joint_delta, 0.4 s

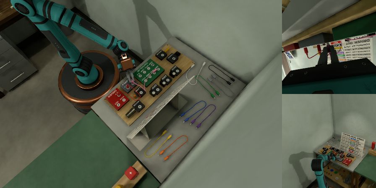R joints -47 -12 141 -91 54 124, 520 222 46, 91 -22 -36, 24 97 0, 11. Camera 1059 23 1019, -39 18 -90, 55 84 -7

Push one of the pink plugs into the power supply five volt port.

R500505503496500508489
